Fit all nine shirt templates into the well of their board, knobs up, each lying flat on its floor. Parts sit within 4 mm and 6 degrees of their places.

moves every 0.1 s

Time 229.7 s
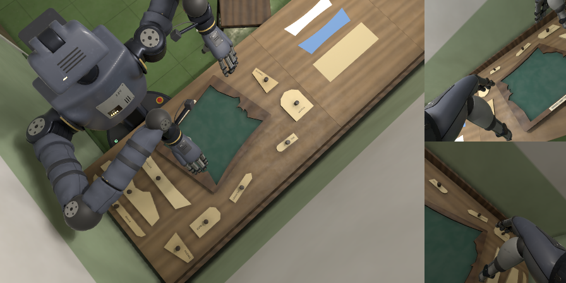C580 R485733280500600500571500430096t515488623i521606624m504606625r487607622l472604602e417684234 L505723359500600500429500570096t515512623i521394624m504394625r487393622l472396602e475705450

hold
R500498500 L500498500
R500494500e500494500 L500493500e500494500
R500487500e500487500 L500487500e499486500
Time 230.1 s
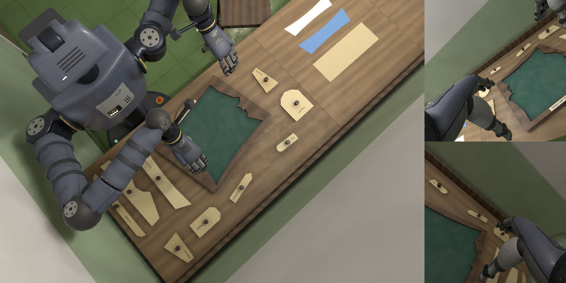C580 R485731280500600500571500430096t515488623i521606624m504606625r487607622l472604602e417683234 L505721359500600500429500570096t515512623i521394624m504394625r487393622l472396602e476704450

R499481500e500481500 L499482500e500481500
R499477500e500478500 L499477500e502479499
R500474500e499476500 L500473500e503477499
R500474500e499477500 L500474500e502477499
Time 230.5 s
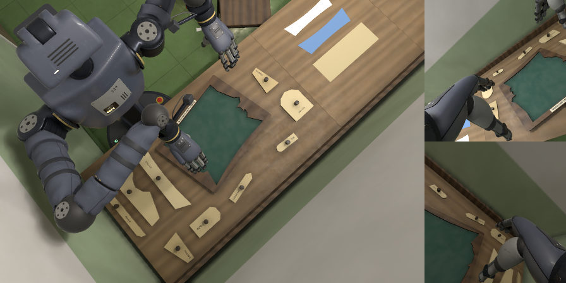C580 R485721280500600500571500430096t515488623i521606624m504606625r487607622l472604602e416674234 L505710359500600500429500570096t515512623i521394624m504394625r487393622l472396602e476695450

R500477500e500478500 L500478500e501479500
R500479500e500479500 L500479500e500479500
R500480500e500479500 L499479500e500479500
R500479500e500479500 L499479500e500479500
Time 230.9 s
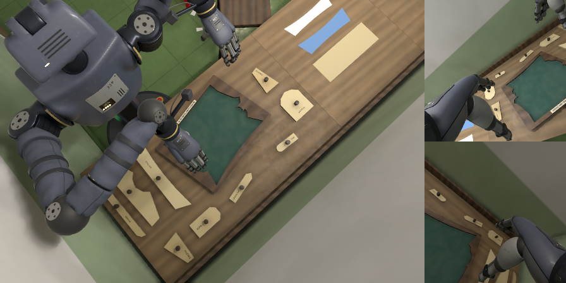C580 R485711280500600500571500430096t515488623i521606624m504606625r487607622l472604602e416665234 L505701359500600500429500570096t515512623i521394624m504394625r487393622l472396602e477686450

R500479500e500479500 L500479499e500478500
R500479500e500480500 L500480500e500479500
R500480500e500480500 L500481500e499480500
R500481500e500480500 L500481500e499480500
